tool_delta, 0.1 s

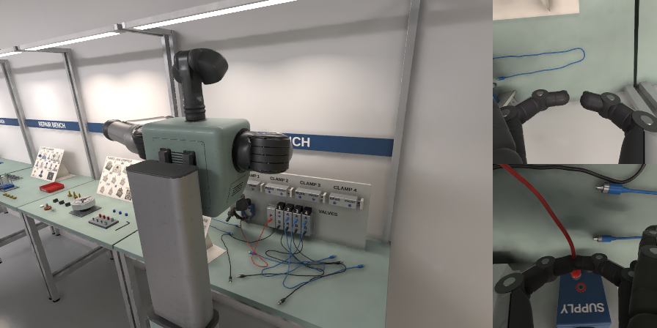R -55 716 1264, 11 97 23, -89 0 45, 0, tips 0 -8 128, 23 84 143, 0 4 131, -23 77 145. L -398 513 1420, 6 100 5, -66 0 75, 11, tips 0 15 129, 23 -101 130, 0 -14 131, -23 -101 130. Base. Camera 793, -2 31 95, 100 5 0

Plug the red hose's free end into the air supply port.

R494503496t500505498i500505496m500491494r500500500 L500500500500500500501t500501500i500498499m500500500r500498499 B500500500
